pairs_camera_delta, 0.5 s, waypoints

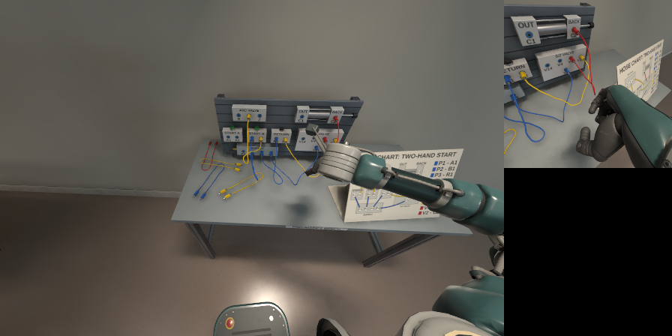R 216 7 585, -27 36 89, 84 -37 40, 14, tips 17 27 106, 17 68 107, 6 44 74, -10 40 66, -21 40 59. Base. Head -5 48. Camera 1452, 0 -67 -74

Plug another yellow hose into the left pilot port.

position x=-178 y=+49 z=+65 rotation rx=+0.3 ry=-23.0 rz=-25.9 thumb thumb_x=+0 thumb_y=+0 thumb_z=+0 middle middle_x=+0 middle_y=+0 middle_z=+0 ring ring_x=+0 ring_y=+0 ring_z=-1 little little_x=+0 little_y=+0 little_z=+0 | base forward=+0 left=+0 turn_left=+0.0 | head pan=-0.1 tilt=+0.0
